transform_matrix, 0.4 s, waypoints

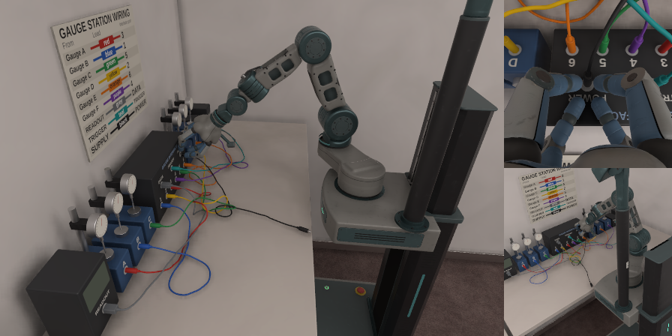R 655 -90 988, 72 2 -69, 48 72 51, 24, tips 0 -24 157, 23 0 157, 0 20 156, -19 0 156. Base. Camera 287 956 1566, 11 -85 -52, -99 -13 0
matrix: -0.505 0.477 0.719 0.655 0.698 0.716 0.017 -0.090 -0.507 0.511 -0.694 0.988; gripper: 0.024; thumb: 0.000 -0.024 0.157; index: 0.023 0.000 0.157; middle: 0.000 0.020 0.156; ring: -0.019 0.000 0.156
base: 0.000 0.000 0.000

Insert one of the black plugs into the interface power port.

matrix: -0.448 0.429 0.785 0.642 0.700 0.714 0.009 -0.090 -0.557 0.553 -0.620 0.977; gripper: 0.032; thumb: 0.000 -0.023 0.157; index: 0.024 0.000 0.157; middle: 0.000 0.026 0.158; ring: -0.027 0.000 0.158
